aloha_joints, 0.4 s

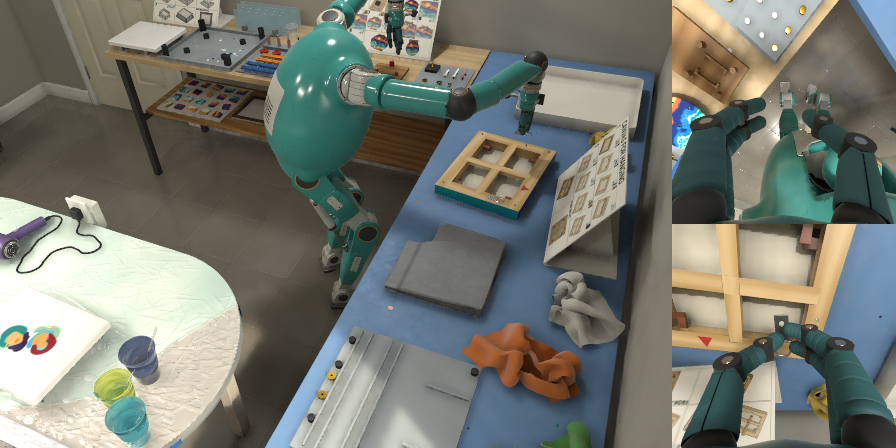R joints 97 76 -63 79 -86 96 153, 567 -376 944, -1 0 -100, 60 80 -1, 2, tips 0 -9 145, 12 8 146, -12 13 146. L joints 122 71 -57 136 -56 97 7, 294 138 1052, 0 1 -100, -1 -100 -1, 40, tips 0 29 146, 12 -28 147, -12 -28 147. Torso joints 415. Base. Camera -343 -1829 2027, 13 73 -67, 97 -23 -7
[2.128, 1.237, -0.998, 2.377, -0.983, 1.688, 0.125, 0.32, 0.000, 0.029, 0.146, 0.012, -0.028, 0.147, -0.012, -0.028, 0.147, 1.686, 1.334, -1.104, 1.381, -1.494, 1.671, 2.666, 0.01, 0.000, -0.009, 0.145, 0.012, 0.008, 0.146, -0.012, 0.013, 0.146, 0.415, 0.000, 0.000, 0.000]

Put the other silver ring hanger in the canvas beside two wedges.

[2.131, 1.232, -0.999, 2.376, -0.982, 1.688, 0.130, 0.32, 0.000, 0.029, 0.146, 0.012, -0.028, 0.147, -0.012, -0.028, 0.147, 1.684, 1.337, -1.103, 1.383, -1.493, 1.669, 2.664, 0.00, 0.000, 0.000, 0.141, 0.012, 0.001, 0.143, -0.012, 0.007, 0.144, 0.415, 0.001, 0.026, 0.050]
